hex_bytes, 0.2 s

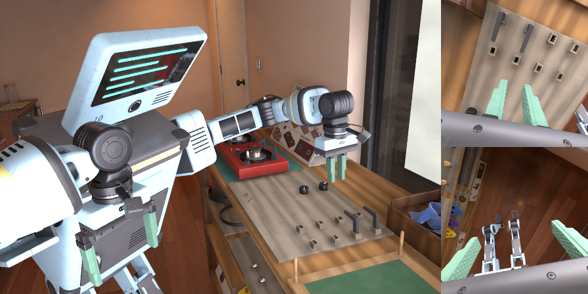R -195 369 502, 0 100 0, -63 0 -78, 110. L 297 432 896, 2 100 -5, -92 0 -38, 24. Base. Camera 1479, -3 33 94, 100 8 0

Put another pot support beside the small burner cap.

800800800800800800000A1982C83E7F38168CDC92800800800
